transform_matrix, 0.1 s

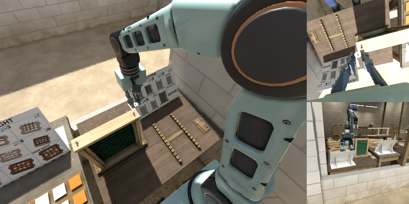R 462 45 463, -1 0 -100, -1 100 0, 21. Base. Camera 112 182 948, 50 -34 -79, -54 -84 1
matrix: -1.000 -0.013 -0.010 0.462 -0.013 1.000 -0.005 0.045 0.010 -0.005 -1.000 0.463; gripper: 0.021
base: 0.000 0.000 0.000

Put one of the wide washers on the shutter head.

matrix: -1.000 -0.013 -0.012 0.465 -0.013 1.000 0.000 0.062 0.012 0.000 -1.000 0.467; gripper: 0.019
